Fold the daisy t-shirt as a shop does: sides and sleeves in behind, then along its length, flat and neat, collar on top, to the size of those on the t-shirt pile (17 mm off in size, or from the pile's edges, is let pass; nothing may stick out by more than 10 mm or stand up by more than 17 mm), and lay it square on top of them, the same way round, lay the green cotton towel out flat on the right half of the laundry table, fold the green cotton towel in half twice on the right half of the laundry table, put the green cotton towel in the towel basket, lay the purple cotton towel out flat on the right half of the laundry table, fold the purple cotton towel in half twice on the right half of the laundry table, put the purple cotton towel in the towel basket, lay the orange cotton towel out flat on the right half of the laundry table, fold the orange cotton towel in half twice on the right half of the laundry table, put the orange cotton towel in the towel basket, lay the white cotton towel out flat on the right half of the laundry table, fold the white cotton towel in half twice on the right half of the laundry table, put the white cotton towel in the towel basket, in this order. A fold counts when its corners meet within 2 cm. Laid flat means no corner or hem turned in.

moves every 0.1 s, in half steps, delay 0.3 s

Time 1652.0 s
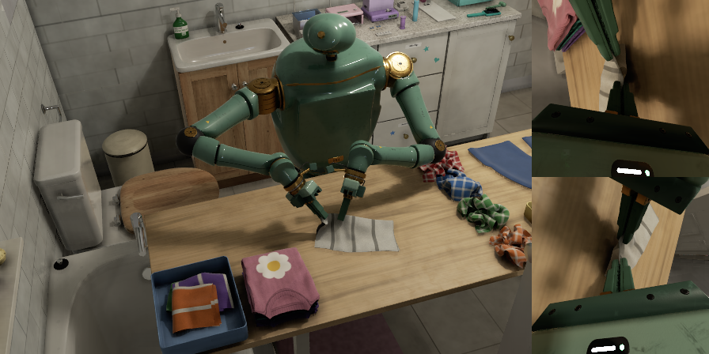C537 R524792573560575473558436450002e423733606 L537797575464572441517567572002e621777633

hold
hold
L500498500500500500505
hold
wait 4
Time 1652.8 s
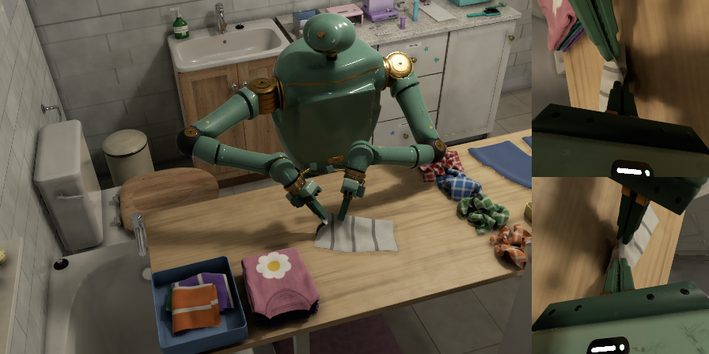C537 R524792573560575473558436450002e423733606 L537797575464573441517567572002e621777633

hold
hold
R498500501500500500528
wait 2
R501498502
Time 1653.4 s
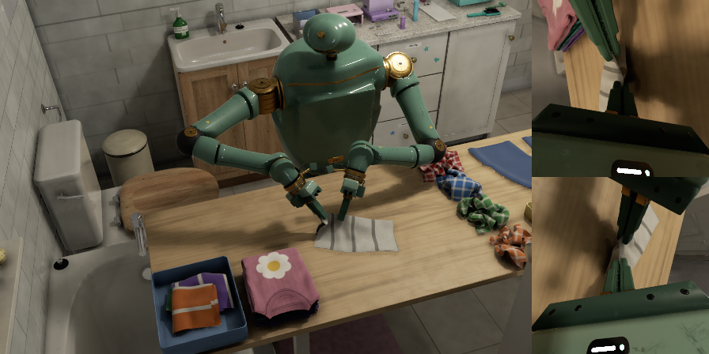C537 R524792573560575473558436450002e423733606 L537797575464572441517567572002e621777633

R501496502
R501494502
R497492503
R495488504
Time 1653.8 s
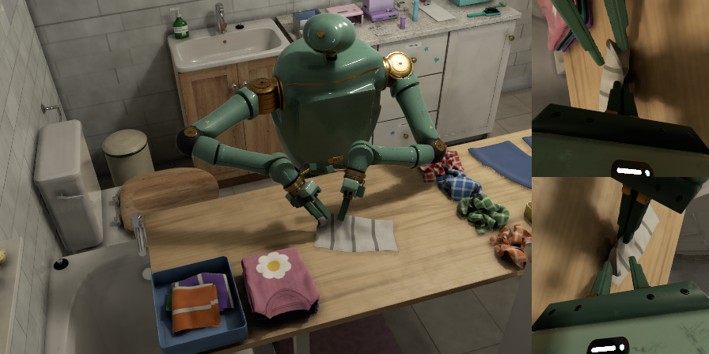C537 R524792573560575473558436450030e423733606 L537797575464573441517567572002e621777633

R493488506
R493490506
R489490505498496501500
R484488509494490502500 L501498502
